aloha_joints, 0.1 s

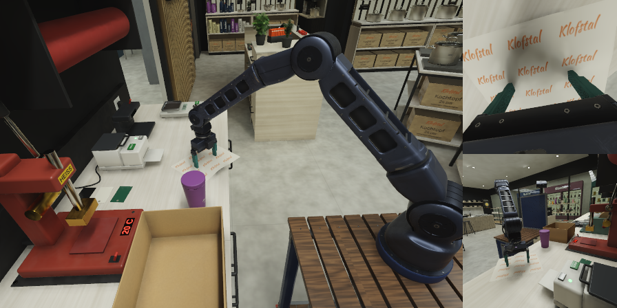R joints -51 44 7 84 -6 52 11, 608 605 913, 0 0 -100, 75 -66 0, 108. Camera -317 486 1586, 82 0 -57, -2 -100 -3
[-0.897, 0.770, 0.115, 1.466, -0.102, 0.907, 0.198, 0.98]

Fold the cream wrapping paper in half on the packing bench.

[-0.958, 0.752, 0.005, 1.503, -0.006, 0.884, 0.558, 0.98]
